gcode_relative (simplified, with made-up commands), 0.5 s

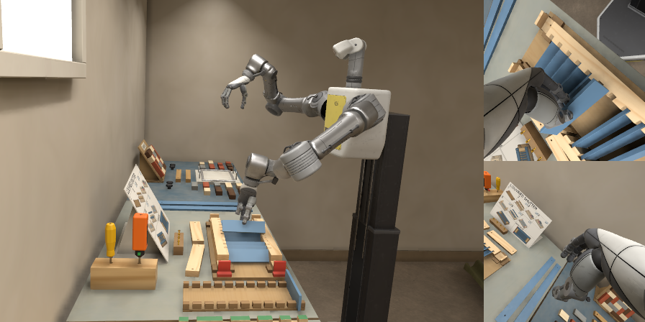R 503 -323 1366, 0 1 -100, 98 21 0, 62, tips 12 12 134, 25 90 136, 6 89 136, -11 90 131. L 497 139 943, 26 55 -79, 0 82 57, 4, tips 17 -39 134, 25 -59 135, 8 -59 135, -11 -47 60. Base. Camera 748 1664 1475, -14 -97 -18, -99 14 6

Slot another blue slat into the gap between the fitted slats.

T1 G91 G1 X0.3 Y-0.4 Z-0.2 A0.0 B0.0 C0.0 S61.8
T2 G91 G1 X2.1 Y2.2 Z-5.7 A2.4 B2.4 C0.8 S0.0
T2 M100 (thumb) -0.9 0.5 -0.1
